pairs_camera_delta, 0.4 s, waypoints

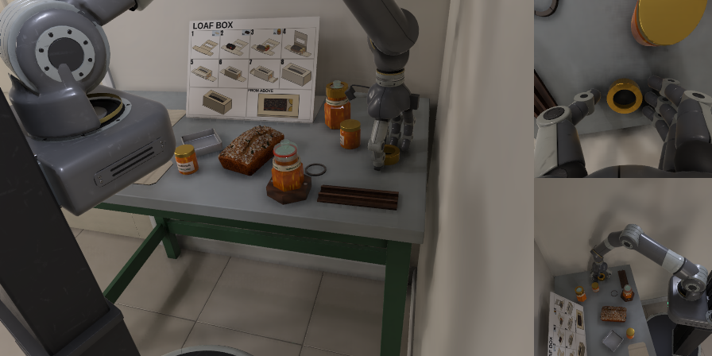R 289 -67 1014, 12 82 56, 54 -52 66, 77, tips 0 -51 176, 30 49 178, 0 49 178, -30 49 178. Base. Camera 568, -11 -82 -56

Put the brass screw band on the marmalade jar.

position x=+0 y=+0 z=+0 grip=-19 thumb thumb_x=+0 thumb_y=+12 thumb_z=+0 index index_x=+0 index_y=-12 index_z=+0 middle middle_x=+0 middle_y=-12 middle_z=+0 ring ring_x=+0 ring_y=-12 ring_z=+0 | base forward=+0 left=+0 turn_left=+0.0
